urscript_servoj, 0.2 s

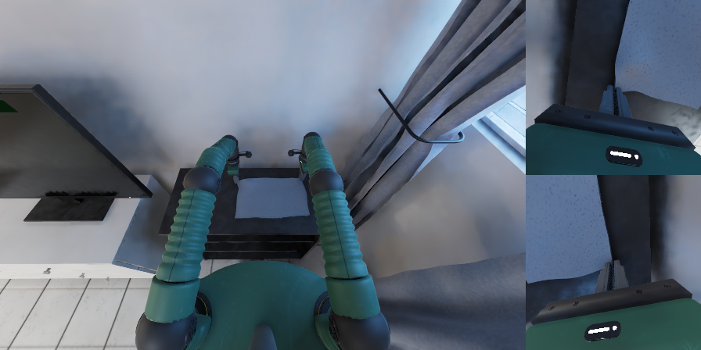R joints -6 73 -19 44 20 67 78, 651 -212 799, -4 0 -100, 100 6 -4, 7. L joints -7 68 -4 53 5 62 96, 634 141 798, -5 -1 -100, -100 -6 5, 6. Torso joints 607. Base. Head 0 54. Camera 107 0 1585, 58 0 -81, 0 -100 0
servoj([-0.1017, 1.2793, -0.3355, 0.7743, 0.3445, 1.1691, 1.3597]) # right
rq_move(238) # right
servoj([-0.1266, 1.1936, -0.0730, 0.9171, 0.0883, 1.0754, 1.6822]) # left
rq_move(242) # left
set_torso([0.607])
set_base([0.000, 0.000, 0.0000])
set_head([-0.0011, 0.9499])

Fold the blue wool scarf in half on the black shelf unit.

servoj([-0.1171, 1.1792, -0.3331, 0.9344, 0.3488, 1.1042, 1.3331]) # right
rq_move(241) # right
servoj([-0.1431, 1.0982, -0.0809, 1.0556, 0.0845, 1.0162, 1.6875]) # left
rq_move(240) # left
set_head([0.0000, 0.9497])
